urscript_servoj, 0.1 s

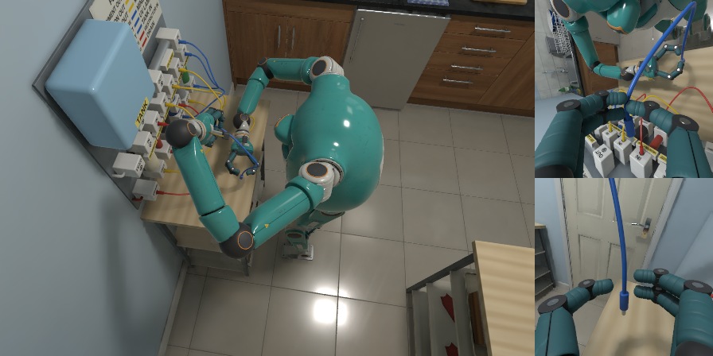R joints 60 42 -69 116 127 -20 8, 293 133 987, -19 97 -14, 94 22 25, 25, tips 0 -22 129, 12 20 131, -12 20 131. L joints 96 78 -42 102 -36 87 142, 351 131 1277, -15 -69 -71, 15 70 -70, 0, tips 0 11 130, 12 -4 131, -12 -5 131. Torso joints 479. Base. Camera 104 743 2109, 7 -48 -88, -99 -15 0
servoj([1.0489, 0.7313, -1.2020, 2.0284, 2.2153, -0.3422, 0.1432]) # right
rq_move(205) # right
set_thumb([0.000, -0.022, 0.129]) # right
set_index([0.012, 0.020, 0.131]) # right
set_middle([-0.012, 0.020, 0.131]) # right
servoj([1.6729, 1.3552, -0.7401, 1.7769, -0.6330, 1.5208, 2.4721]) # left
rq_move(255) # left
set_thumb([0.000, 0.011, 0.130]) # left
set_index([0.012, -0.004, 0.131]) # left
set_middle([-0.012, -0.005, 0.131]) # left
set_torso([0.479])
set_base([0.000, 0.000, 0.0000])

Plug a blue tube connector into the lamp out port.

servoj([1.1614, 0.7598, -1.3007, 2.0606, 2.1729, -0.2541, 0.2512]) # right
rq_move(206) # right
set_thumb([0.000, 0.004, 0.126]) # left
set_index([0.012, 0.001, 0.128]) # left
set_middle([-0.012, 0.001, 0.128]) # left
